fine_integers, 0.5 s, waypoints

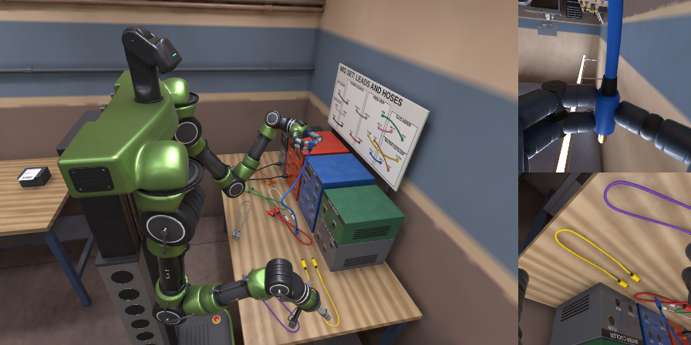R 432 -266 222, 24 30 -93, -78 62 0, 126, tips 0 -75 145, 12 74 147, -12 74 147. L 559 150 566, 8 -99 -7, 100 8 0, 11, tips 0 15 127, 12 -13 130, -12 -13 130. Base. Camera 156 -703 1061, 19 80 -56, 98 -20 4
43236,-26579,22240,-12088,25058,2384,12610,0,-7503,14547,1152,7387,14662,-1151,7386,14680,55866,14961,56606,11980,13062,-11164,1055,0,1493,12710,1152,-1285,13010,-1151,-1258,12980,0,0,0

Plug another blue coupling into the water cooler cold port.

43235,-26602,22237,-12085,25056,2393,12610,0,-7497,14552,1152,7377,14670,-1151,7376,14687,55841,15044,56940,11961,12991,-11121,0,0,72,11883,1151,-68,12337,-1152,-65,12334,-4,-13,-1
